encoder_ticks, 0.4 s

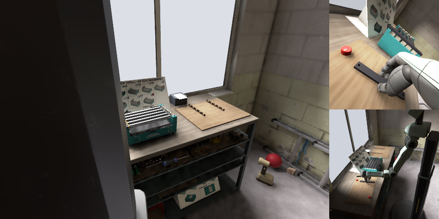R joints -28 19 74 -37 -97 94, 590 134 28, 0 0 -100, 35 -94 0, 22, tips 19 34 149, 31 75 150, 8 75 150, -14 48 79. Torso joints 697. Base. Camera -275 -129 633, 88 -16 -44, -18 -98 -1
1726,2262,2890,1629,948,3121,22,19,34,149,31,75,150,8,75,150,-14,48,79,697,0,0,2048

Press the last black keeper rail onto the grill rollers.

1726,2261,2907,1628,934,3110,4,21,50,144,30,66,148,8,67,147,-14,48,74,697,0,0,2048
